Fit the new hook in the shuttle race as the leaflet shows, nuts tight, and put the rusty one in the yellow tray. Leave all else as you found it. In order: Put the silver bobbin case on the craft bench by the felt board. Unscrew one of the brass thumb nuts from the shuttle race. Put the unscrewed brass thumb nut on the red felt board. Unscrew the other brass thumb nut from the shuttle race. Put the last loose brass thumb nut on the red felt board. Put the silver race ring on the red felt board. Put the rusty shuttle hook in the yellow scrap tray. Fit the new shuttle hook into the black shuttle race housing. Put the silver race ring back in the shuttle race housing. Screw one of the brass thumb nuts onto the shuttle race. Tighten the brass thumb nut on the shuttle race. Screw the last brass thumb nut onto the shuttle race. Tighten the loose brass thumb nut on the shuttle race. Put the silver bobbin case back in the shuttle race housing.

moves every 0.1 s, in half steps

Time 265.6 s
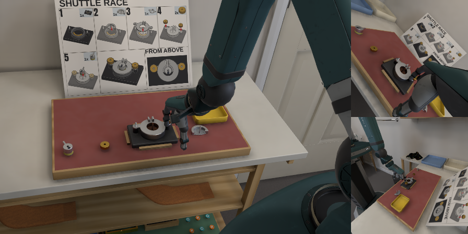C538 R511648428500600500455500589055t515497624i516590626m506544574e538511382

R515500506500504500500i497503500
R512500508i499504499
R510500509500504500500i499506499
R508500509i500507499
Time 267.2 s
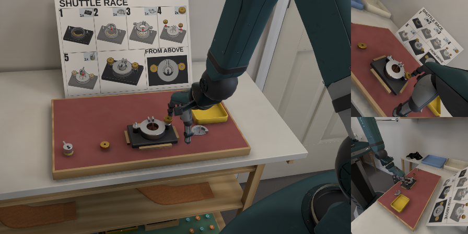C538 R513648434500600500459500591062t515497624i515604624m506544574e540512384

R492500506i500492502
R493500504500498500500
R491500502i500496501
R489500501500498500500
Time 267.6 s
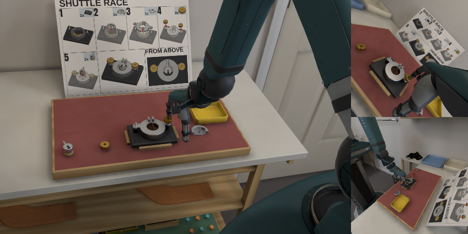C538 R512648435500600500458500591059t515497624i515598625m506544574e540512384

R489500501500498500500i500497500
R490500499
R490498497500498500500
R491498495
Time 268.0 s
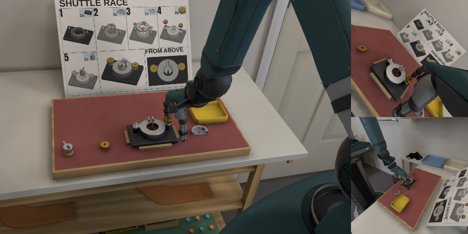C538 R510648436500600500457500590058t515497624i514597625m506544574e539512384

R492500493500496500500i502497501
R494500492
R495500494
hold
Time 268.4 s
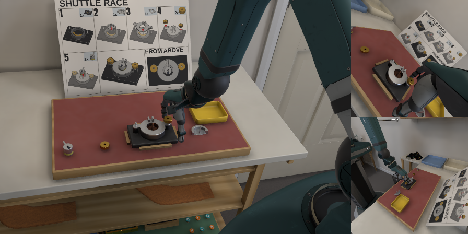C538 R509648435500600500456500590059t515497624i515597625m506544574e538512383

hold
hold
R497500495i500496501
R496500493500498500500
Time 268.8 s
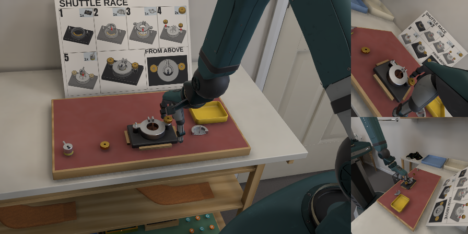C538 R508648434500600500456500590059t515497624i516597625m506544574e538512383

R496500491
R499500489
R499500489500498500500
R499500489i500495501
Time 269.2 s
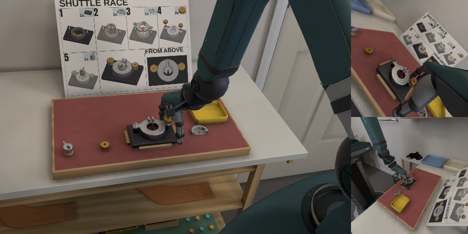C538 R508648433500600500455500589059t515497624i516597625m506544574e538512383

R501500488i499495501
R505500489i499495501
R507500492
R507500492
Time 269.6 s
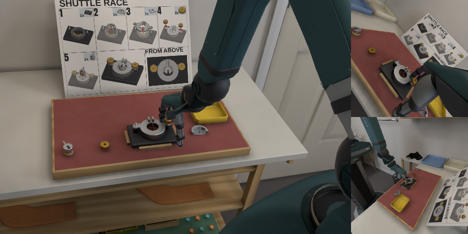C538 R508648430500600500454500589058t515497624i516597626m506544574e537511382

R509500492i498495500
R510500493
R512500495500502500500
R513500498
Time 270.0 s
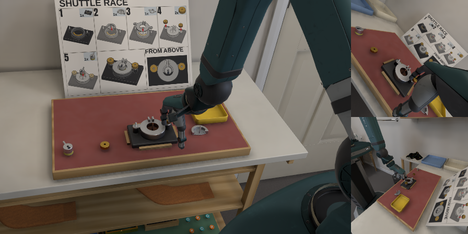C538 R509648429500600500454500589057t515497624i516593626m506544574e538511382

R515498500i498499500
R514498502500504500500i497500500
R513498504i497501500
R515500504i497503499
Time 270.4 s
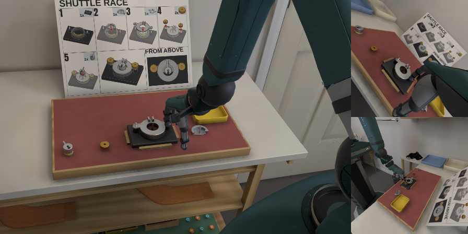C538 R511647428500600500455500589055t515497624i516591626m506544574e538510381

R515500506500504500500i497505499
R514500508i497506499
R512498510500504500500i498507499
R509498511502504501500i499507498
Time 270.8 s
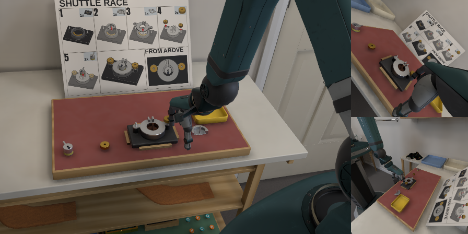C538 R513648429500600500457501590056t515497624i513592626m506544574e540510382

R507498512i500508498
R504498514i501509498
R502498513500502500500i502510498
R501498513i502510498
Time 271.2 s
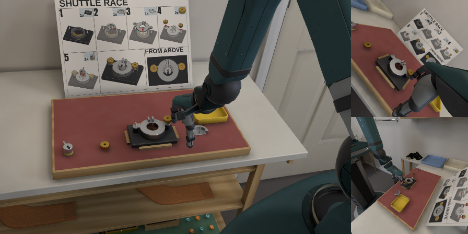C538 R515648430500600500458500591058t515497624i512595625m506544574e541511383

R499500512500502500500i503508499
R497500512
R495498511i503502500
R495498511i503499501
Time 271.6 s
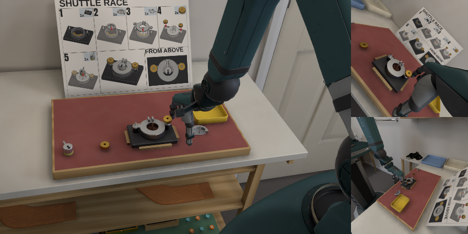C538 R514647433500600500459500591061t515497624i515602624m506544574e541511383

R495500509i503497501
R493500508i502496501
R494500507i501495501
R492500506i500496501
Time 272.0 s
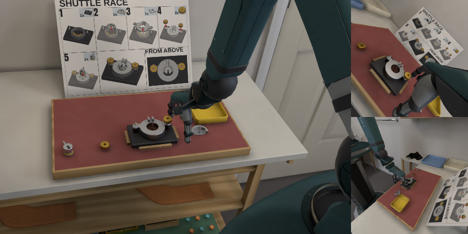C538 R513647435500600500459500591059t515497624i516599625m506544574e540511384

R493500504i500496501
R491500504500498500500
R491500504i500497500
R489500501
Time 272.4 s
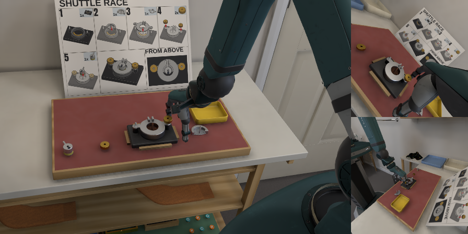C538 R512647436500600500458500591058t515497624i516596625m506544574e540512384

R490500499500498500500
R490500497i500498500
R490500497500498500500
R491500495500498500500i500497501
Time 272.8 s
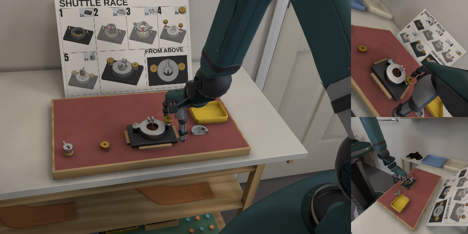C538 R510648435500600500457500590058t515497624i515597625m506544574e539512384

R491498495
R493498494500498500500
hold
R499500498
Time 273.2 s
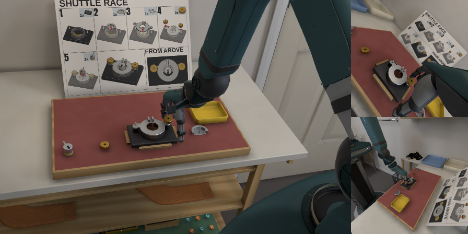C538 R509647435500600500456500590058t515497624i516597625m506544574e538512383

Ri499497501
hold
Ri499496500
Ri500496500
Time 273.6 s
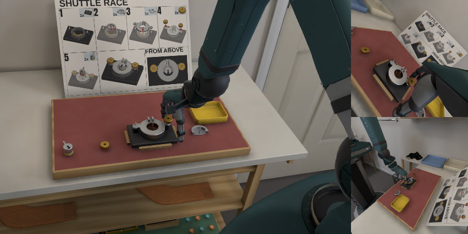C538 R508647435500600500456500590058t515497624i515596625m506544574e538512383

hold
hold
R499500496
R498500493500498500500
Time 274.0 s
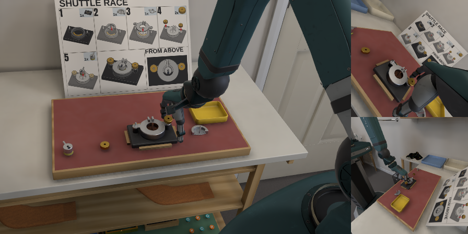C538 R508647434500600500456500590058t515497624i515596625m506544574e538512383

R496500491
R499500489
R501500490500498500500
R501500490
